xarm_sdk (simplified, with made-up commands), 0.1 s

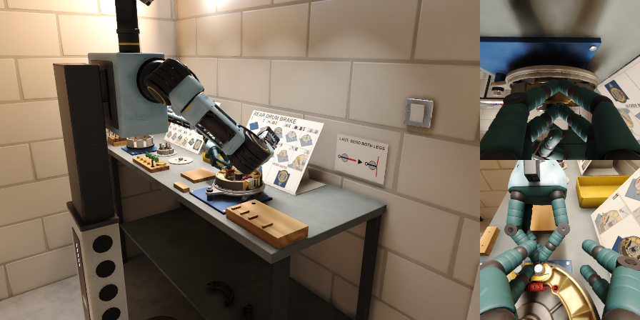R 460 37 113, -3 83 -56, 100 4 -1, 54, tips 19 -35 131, 19 35 131, -19 35 131, -19 -43 133. L 430 66 85, 4 -77 -64, 100 4 0, 0, tips 19 4 131, 19 -6 131, -19 -6 130, -19 5 131. Base. Camera -309 -1103 527, 54 79 -29, 82 -57 0
right.set_servo_cartesian([460.2, 36.7, 113.3, -179.5, -56.0, 91.6])
right.set_gripper_position(408)
right.move_thumb(18.6, -35.3, 131.1)
right.move_index(18.6, 34.6, 131.2)
right.move_middle(-18.6, 34.7, 131.0)
right.move_ring(-18.6, -42.7, 132.9)
left.set_servo_cartesian([429.7, 66.4, 85.1, 179.8, 50.4, 92.3])
left.set_gripper_position(0)
left.move_thumb(18.7, 4.3, 131.0)
left.move_index(18.6, -6.4, 131.4)
left.move_middle(-18.6, -6.0, 130.4)
left.move_ring(-18.6, 4.8, 130.6)
base.move(0.0, 0.0, 0.0)

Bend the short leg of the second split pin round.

right.set_servo_cartesian([461.2, 37.2, 112.6, -180.0, -56.4, 91.7])
right.move_thumb(18.6, -34.6, 131.3)
right.move_index(18.6, 34.9, 131.2)
right.move_middle(-18.6, 35.0, 131.1)
right.move_ring(-18.6, -34.7, 131.9)
left.set_servo_cartesian([429.2, 66.3, 83.0, 180.0, 50.0, 92.4])
left.set_gripper_position(2)
left.move_thumb(18.7, -6.7, 125.9)
left.move_index(18.6, 11.4, 122.4)
left.move_middle(-18.6, 9.3, 122.6)
left.move_ring(-18.6, -10.6, 122.8)
